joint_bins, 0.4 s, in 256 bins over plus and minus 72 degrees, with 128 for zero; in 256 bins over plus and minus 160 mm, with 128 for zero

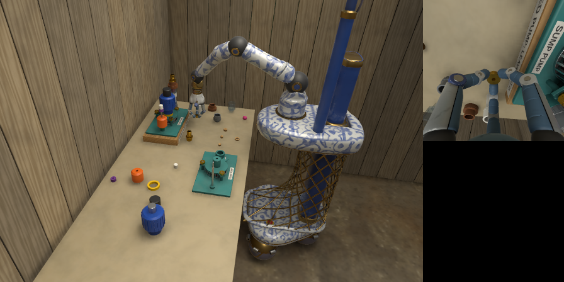R joints 2 58 -18 84 23 42 -7, 583 -132 76, 1 -1 -100, 92 -39 1, 19, tips 0 -16 146, 15 9 146, -16 10 146. Torso joints 593. Base. Camera 293 1491 1042, 10 -81 -57, -99 -14 3

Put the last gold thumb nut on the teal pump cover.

127 112 144 150 109 118 81 8 128 128 128 128 128 128 128 128 128 128 128 128 128
